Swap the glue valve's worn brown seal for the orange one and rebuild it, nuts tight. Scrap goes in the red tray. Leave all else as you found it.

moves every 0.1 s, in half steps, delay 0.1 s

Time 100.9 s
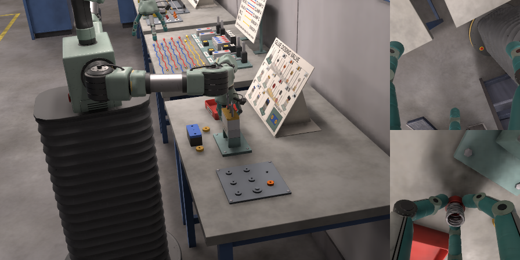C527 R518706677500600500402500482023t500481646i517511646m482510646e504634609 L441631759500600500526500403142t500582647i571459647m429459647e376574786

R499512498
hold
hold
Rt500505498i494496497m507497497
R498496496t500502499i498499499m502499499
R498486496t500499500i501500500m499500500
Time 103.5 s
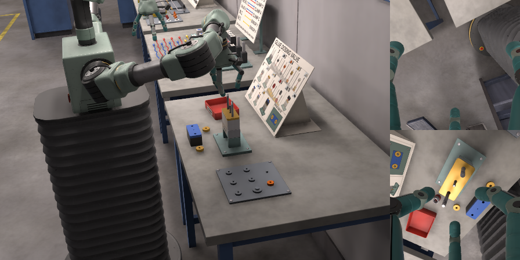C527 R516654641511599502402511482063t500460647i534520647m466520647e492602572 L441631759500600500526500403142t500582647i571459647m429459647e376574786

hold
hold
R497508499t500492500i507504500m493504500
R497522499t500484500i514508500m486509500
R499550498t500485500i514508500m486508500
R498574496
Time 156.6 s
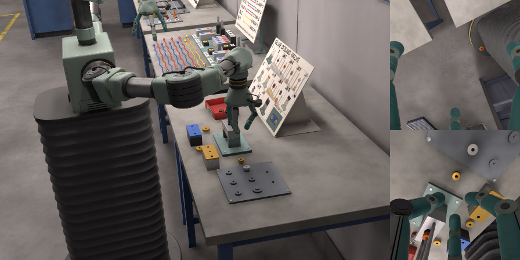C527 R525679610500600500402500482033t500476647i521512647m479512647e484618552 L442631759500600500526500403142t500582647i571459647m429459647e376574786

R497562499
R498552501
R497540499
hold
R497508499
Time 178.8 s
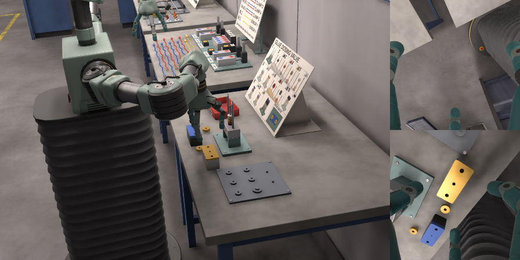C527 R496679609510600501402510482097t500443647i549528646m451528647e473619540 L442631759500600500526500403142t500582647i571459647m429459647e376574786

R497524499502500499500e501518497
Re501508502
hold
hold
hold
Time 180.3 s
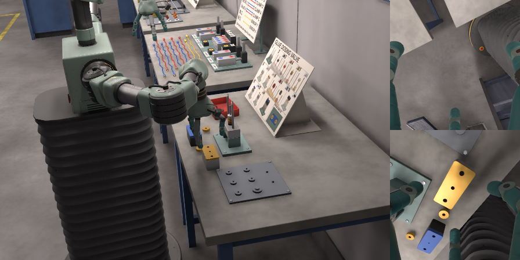C527 R496684609510599502402510482097t500443647i549528646m451528647e473622540 L442631759500600500526500403142t500582647i571459647m429459647e376574785

R497554499
R497576499
R500586500
R503580501
R505560502
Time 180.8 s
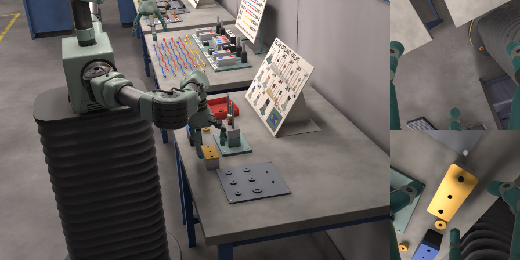C527 R496696609510599502402510482097t500443647i549528646m451528647e474627540 L442631759500600500526500403142t500582647i571459647m429459647e376574785

R507540501
R505520502
hold
hold
R497498499
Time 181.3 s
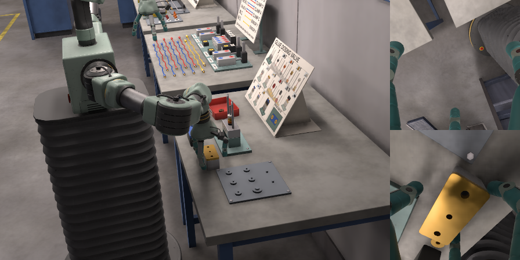C527 R497705609510599502402510482097t500443647i549528646m451528647e475632541 L442631759500600500526500403142t500582647i571459647m429459647e376574785

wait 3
Rt500522500i482489500m518490500
Rt500526502i482490501m519489501
Rt500525501i482490501m518490501
Rt500522499i484490500m516489499
Rt500526496i485488499m516487498
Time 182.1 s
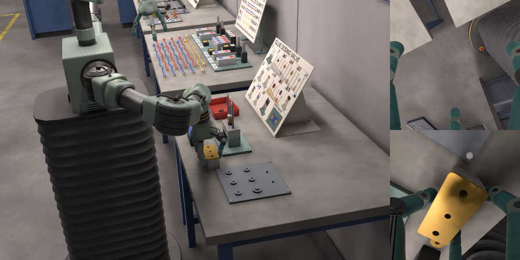C527 R497705609510599502402510482062t500464649i535522648m466522648e475632541 L441631759500600500526500403142t500582647i571459647m429459647e376574785

Rt500528494i486485498m515486497
Ri489484498m511485498
Ri491483498m509484498
Ri492483497m508484497
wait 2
R497496499
R497486499
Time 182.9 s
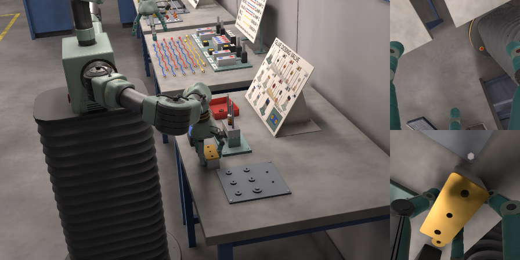C527 R497705609511599502402511482056t500468651i530523650m471523650e475632541 L441631759500600500526500403142t500582647i571459647m429459647e376574785

R497468499
R497448499
R498424501
R496406502e495458496
R496394502e496448502
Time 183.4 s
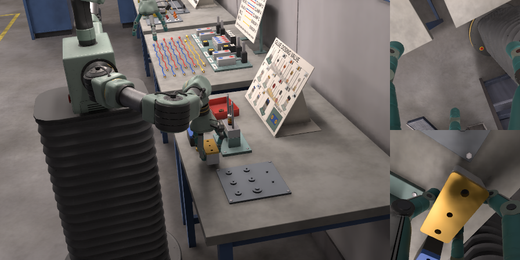C527 R497696609510599502402510482056t500468651i530523650m471524650e474629541 L442631759500600500526500403142t500582647i571459647m429459647e376574785

R498388501
R499388503
R502386504
R503386510
R506388515
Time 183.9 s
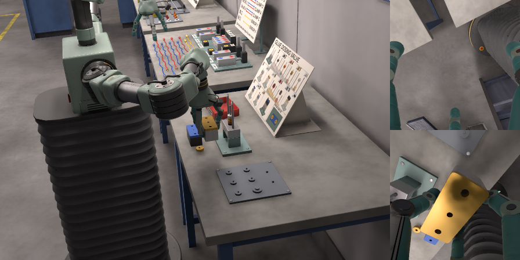C527 R497673609510599502402510482056t500468652i530523650m471524650e473618540 L442631759499600500526500403142t500582647i571459647m429459647e376574786

R513390527
R520398537
R530412550
R538430561
R545454573
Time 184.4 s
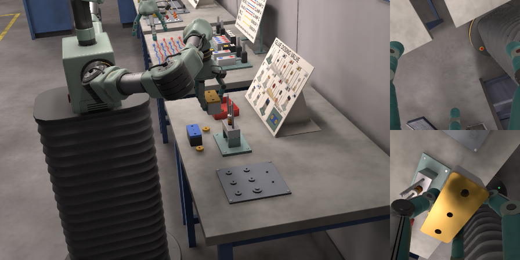C527 R502652617510599502402510482056t500468652i530523650m471524650e477607547 L442631759500600500526500403142t500582647i571459647m429459647e376574785

R551472581
R553488585
R552496583501500497500
R545504573
R535508560e531496561
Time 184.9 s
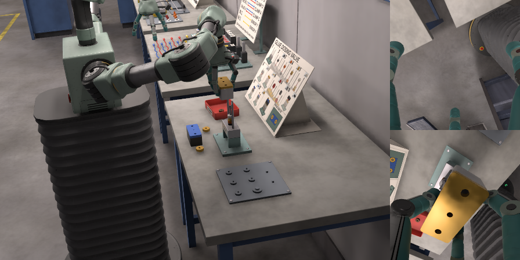C527 R514649634510599502402510482056t500468652i530523650m471524650e488601565 L442631759500600500526500403142t500582647i571459647m429459647e376574785

R521512539e520500541
R512510521
R503506505
hold
hold
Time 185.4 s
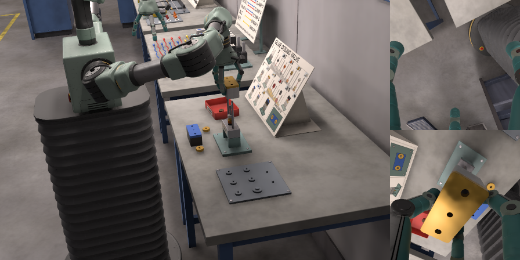C527 R518652641510599502402511482056t500468652i530523650m471524650e492601573 L442631759500600500526500403142t500582647i571459647m429459647e376574786

hold
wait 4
R495492498
hold
hold
hold
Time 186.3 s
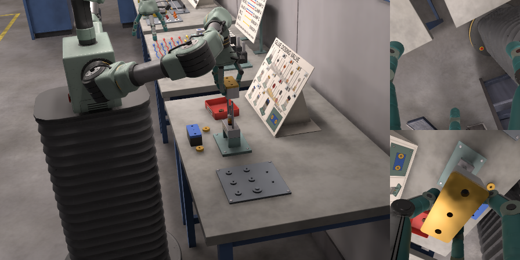C527 R518652641511599502402511482056t500468652i530523650m471524650e492601573 L442631759500600500526500403142t500582647i571459647m429459647e376574786

hold
R497496499
R496498500499502503500
R496502500
R495504498
R496506497
R496508497
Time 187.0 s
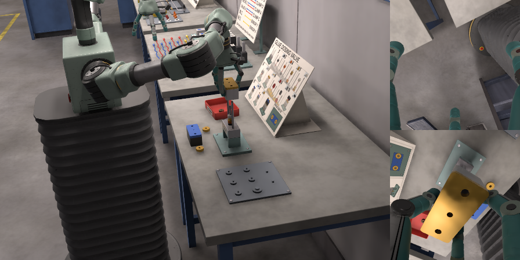C527 R518654641509600501402509483056t500468652i530523650m471524650e493602573 L442631759500600500526500403142t500582647i571459647m429459647e376574786

R497508499
R497508499
R497508499
R497506499
R497502499
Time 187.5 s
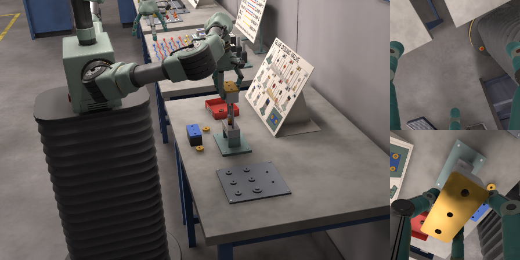C527 R518657641509600501402509483056t500468652i530523650m471524650e493604573 L442631759500600500526500403142t500582647i571459647m429459647e376574786

hold
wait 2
R496496497
R496500497
R496506497
R497508499
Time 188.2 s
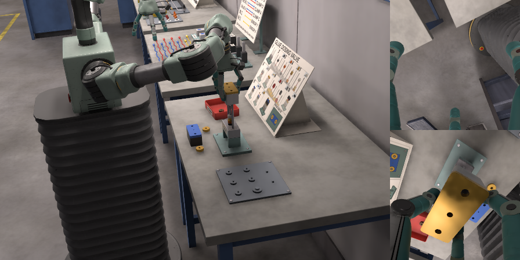C527 R518658641509600501402509483056t500468652i530523650m471524650e493605573 L442631759500600500526500403142t500582647i571459647m429459647e376574786

R497508499
R497508499
R497506499
R497506499
R497506499
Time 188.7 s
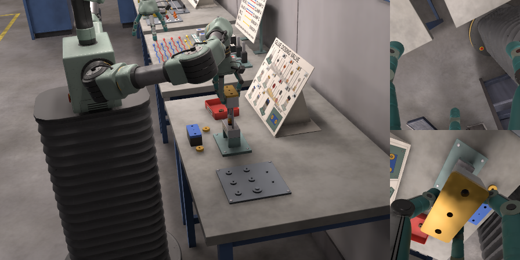C527 R518661641509600501402509483056t500468652i530523650m471524650e494607573 L442631759500600500526500403142t500582647i571459647m429459647e376574786

R496508497
R496508497
R497508499
R497508499
R497508499
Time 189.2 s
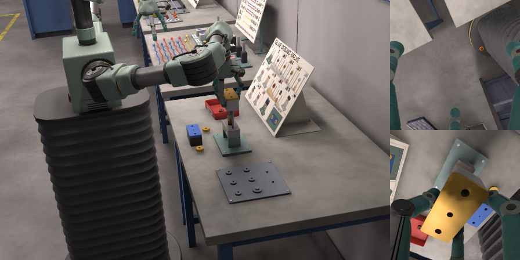C527 R518664641509600501402509483056t500468652i530523650m471524650e494609572 L442631759500600500526500403142t500582647i571459647m429459647e376574786

R497508499
R497508499
R496508497
R496508497
R497506499
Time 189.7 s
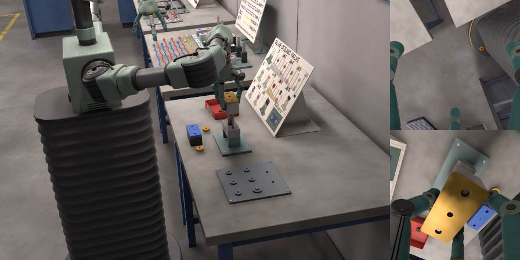C527 R518667641509600501402509483056t500468652i530523650m471524650e495610572 L442631759500600500526500403142t500582647i571459647m429459647e376574786

R497506499
R497506499
R497508499
R497508499
R497508499
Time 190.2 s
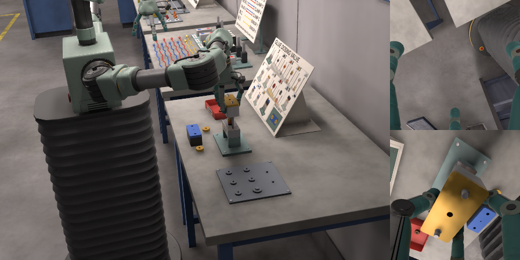C527 R518670641509600501402509483055t500468652i530523650m471524650e495612572 L442631759500600500526500403142t500582647i571459647m429459647e376574786

R497508499
R497508499
R497508499
R496506497
R496506497
